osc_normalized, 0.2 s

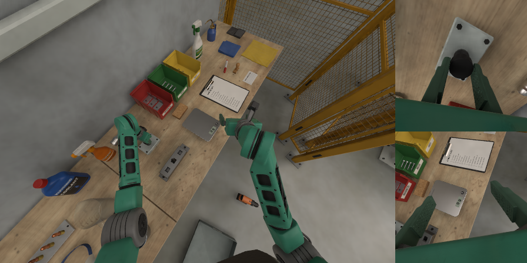R 457 -242 1223, 67 -22 -71, -31 -95 -1, 104. L 564 208 967, -1 0 -100, 62 78 0, 37. Base. Camera 253 -16 1726, 35 -11 -93, -29 -96 0

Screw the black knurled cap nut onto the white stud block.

[0.000, 0.000, 0.000, 0.000, 0.000, 0.000, -0.99, -0.001, 0.001, -0.033, 0.000, 0.000, 0.000, 0.99, 0.000, 0.000, 0.000]
